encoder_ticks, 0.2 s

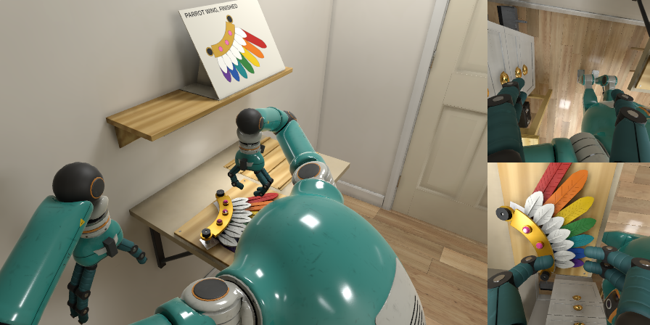R joints 104 76 -23 144 -52 110 96, 291 -198 149, 0 2 -100, -100 -9 0, 40, tips 0 -29 130, 12 28 130, -12 28 131. L joints 112 102 -27 130 -44 115 -19, 299 289 235, 0 0 -100, 0 -100 0, 126, tips 0 75 145, 12 -74 147, -12 -74 147. Torso joints 311. Base. Camera -153 507 774, 46 -71 -53, -84 -54 -2
3228,2911,1782,3683,1452,3303,3136,40,0,-29,130,12,28,130,-12,28,131,3319,3211,1741,3523,1551,3358,1836,126,0,75,145,12,-74,147,-12,-74,147,311,0,0,2048

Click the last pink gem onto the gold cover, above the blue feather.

done
